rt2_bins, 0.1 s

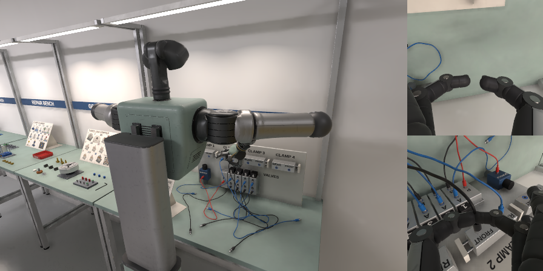R 474 -88 255, 25 54 -80, 0 83 56, 0, tips 0 -8 128, 23 78 145, 0 4 129, -23 77 145. L 459 432 202, 7 -2 -100, 33 94 0, 11, tips 0 15 129, 23 -103 129, 0 -14 130, -23 -103 129. Base. Camera -587 -534 793, 83 47 -31, 48 -87 -5

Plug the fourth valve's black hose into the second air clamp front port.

0 133 130 123 128 128 129 254 128 128 128 128 128 128 128 128 128 128 128 128 128 128 128 128 128 128 231 128 128 128 128 128 128 128 128 128 128 128 128 128 128 128
